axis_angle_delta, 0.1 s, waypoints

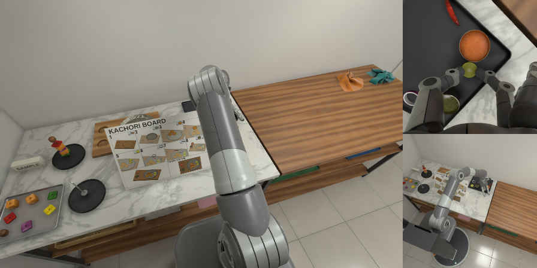R 754 -206 30, 11 -16 -98, -81 -58 0, 22, tips 0 -24 176, 30 125 157, 0 22 178, -30 125 157. Base. Camera 13 135 828, 61 -18 -77, -28 -96 0

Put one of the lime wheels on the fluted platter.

position: 0.0 0.0 -0.1; rotation: -0.64 0.50 -0.58 0.2; gripper: 1.6; thumb: 0.0 0.8 0.0; index: 0.0 0.0 0.0; middle: 0.0 0.1 -0.1; ring: 0.0 0.0 0.0
base: 0.0 0.0 0.0
